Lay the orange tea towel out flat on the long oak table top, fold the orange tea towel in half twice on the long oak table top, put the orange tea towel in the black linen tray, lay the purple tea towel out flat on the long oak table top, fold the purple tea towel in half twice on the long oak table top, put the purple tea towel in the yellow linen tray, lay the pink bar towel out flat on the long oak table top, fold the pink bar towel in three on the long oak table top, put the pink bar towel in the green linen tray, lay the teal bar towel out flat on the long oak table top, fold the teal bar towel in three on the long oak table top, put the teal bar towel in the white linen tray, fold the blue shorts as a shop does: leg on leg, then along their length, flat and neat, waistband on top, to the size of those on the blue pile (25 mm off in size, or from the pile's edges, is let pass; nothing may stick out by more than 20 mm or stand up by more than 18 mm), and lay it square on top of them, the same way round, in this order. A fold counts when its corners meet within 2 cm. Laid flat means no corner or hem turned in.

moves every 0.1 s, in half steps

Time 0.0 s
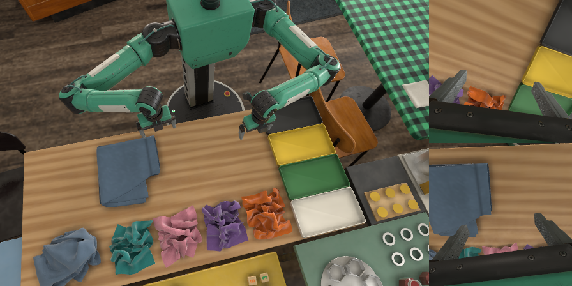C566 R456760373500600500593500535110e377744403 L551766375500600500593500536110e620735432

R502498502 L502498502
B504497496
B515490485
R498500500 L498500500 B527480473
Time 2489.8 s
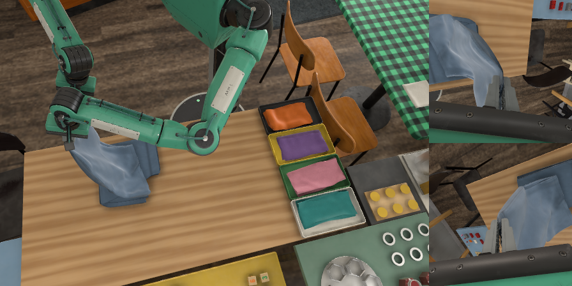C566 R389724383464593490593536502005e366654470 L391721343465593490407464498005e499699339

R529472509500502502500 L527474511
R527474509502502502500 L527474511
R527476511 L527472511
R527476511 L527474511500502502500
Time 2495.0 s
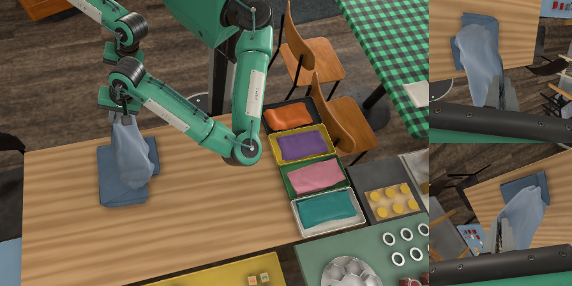C566 R428704394460591492591541503005e378640456 L430702354460591492409459497005e528697330

hold
hold
hold
hold
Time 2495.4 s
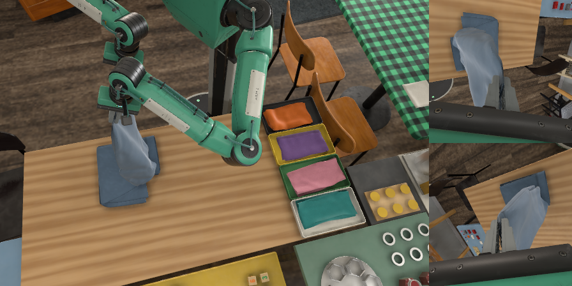C566 R428704394460591492591541503005e378640456 L430702354460591492409459497005e528697330

hold
hold
hold
hold
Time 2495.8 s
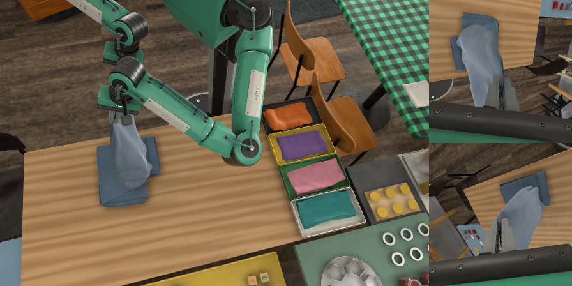C566 R428704394460591492591541503005e378640456 L430702354460591492409459497005e528697330

hold
hold
hold
hold
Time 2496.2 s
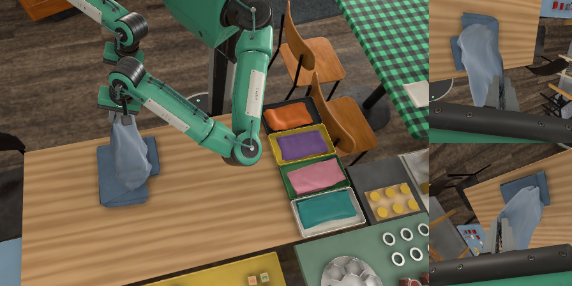C566 R428704394460591492591541503005e378640456 L430702354460591492409459497005e528697330

hold
hold
hold
hold
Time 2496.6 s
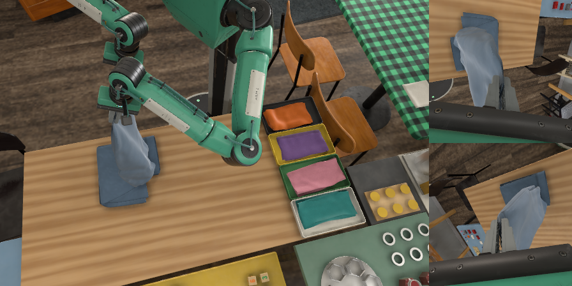C566 R428704394460591492591541503005e378640456 L430702354460591492409459497005e528697330

hold
R488504501 L490504501
R476510498 L476510498
R468514497e489506513 L468512497
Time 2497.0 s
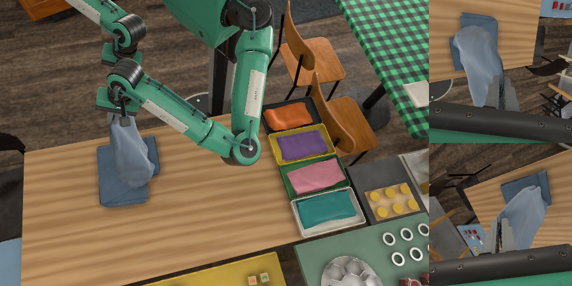C566 R426705393460591492591541503005e377641457 L428703353460591492409459497005e526698330

R468514497 L468512499
R470512497 L472510497
R474512495 L474510497
R474510495 L474510495
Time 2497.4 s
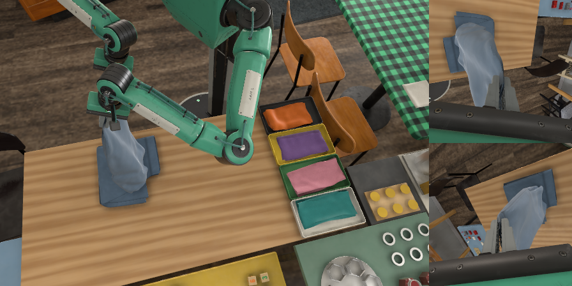C566 R419708392460591492591540503005e375642460 L421706352460591492409460497005e522699331

R472510497 L472510495
R470512497500500500500 L470512495500500500500
R470514497 L468514497
R470514497500500498500 L470514497500500498500
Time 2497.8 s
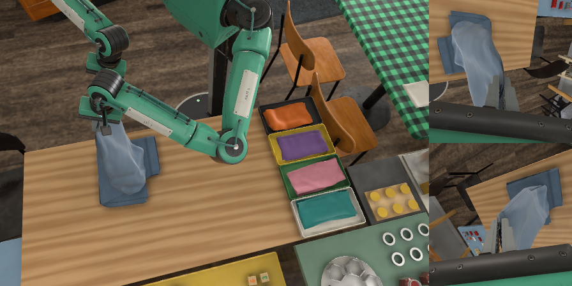C566 R413712390460591492591540503005e372645462 L415710350460591492408460497005e517700332

R472514497 L472512495
R472514497 L472512495
R472514497500500500500 L472514497500500500500
R472514497500500498500 L472514497
